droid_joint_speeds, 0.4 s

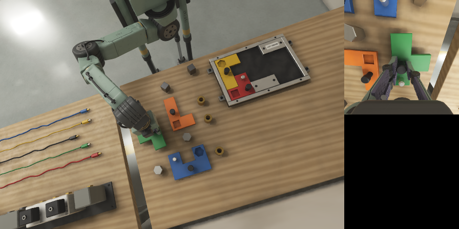R joints 80 106 -73 97 109 -104 24, 653 -230 51, 0 0 -100, -2 -100 0, 21. Torso joints 522. Base. Camera 875 -111 769, -33 -3 -94, 38 91 -16

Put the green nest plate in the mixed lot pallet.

[-0.08, 0.23, 0.19, -0.10, 0.25, -0.16, 0.12, 1.00, -0.005, 0.000, 0.000, 0.000]
